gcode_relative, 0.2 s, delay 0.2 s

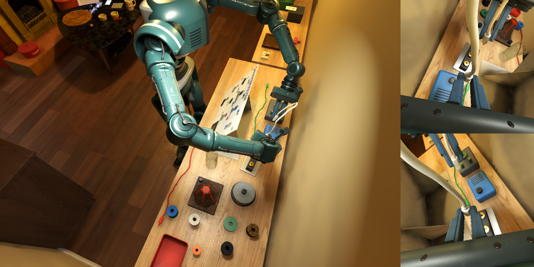R 511 -241 201, -3 72 -70, 95 -20 -24, 13. L 532 -114 210, -7 -66 -75, -98 -9 17, 13. Base. Camera 433 -781 996, -20 49 -85, 93 36 -1

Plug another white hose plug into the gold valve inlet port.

T1 G91 G1 X-0.4 Y1.2 Z-17.2 A-0.3 B-3.0 C0.2 S0.2
T2 G91 G1 X2.2 Y-1.6 Z-16.0 A-0.1 B-2.2 C-0.5 S6.4
